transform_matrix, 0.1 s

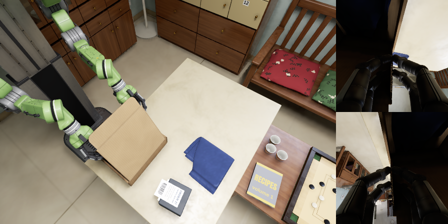R 560 -121 208, 62 0 -79, 7 100 6, 0, tips 18 -8 147, 18 6 146, -18 7 146, -18 -7 146. L 558 136 208, 62 2 -79, -10 99 -6, 0, tips 18 6 145, 18 -8 146, -18 -7 146, -18 6 146. Base. Camera 963 -145 995, -33 39 -86, 79 61 -2
right matrix: -0.785 0.070 0.616 0.560 0.091 0.996 0.002 -0.121 -0.613 0.058 -0.788 0.208; gripper: 0.000; thumb: 0.018 -0.008 0.147; index: 0.018 0.006 0.146; middle: -0.018 0.007 0.146; ring: -0.018 -0.007 0.146
left matrix: -0.780 -0.102 0.618 0.558 -0.115 0.993 0.020 0.136 -0.616 -0.055 -0.786 0.208; gripper: 0.000; thumb: 0.018 0.006 0.145; index: 0.018 -0.008 0.146; middle: -0.018 -0.007 0.146; ring: -0.018 0.006 0.146
base: 0.000 0.000 0.000

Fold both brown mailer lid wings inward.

right matrix: -0.784 0.072 0.616 0.562 0.093 0.996 0.002 -0.121 -0.613 0.059 -0.788 0.208; thumb: 0.018 0.002 0.142; index: 0.018 -0.009 0.139; middle: -0.018 -0.006 0.140; ring: -0.018 0.006 0.140
left matrix: -0.781 -0.104 0.616 0.559 -0.117 0.993 0.020 0.136 -0.614 -0.057 -0.787 0.204; thumb: 0.018 -0.004 0.140; index: 0.018 0.003 0.141; middle: -0.018 0.009 0.139; ring: -0.018 -0.006 0.141
base: -0.001 0.000 0.000
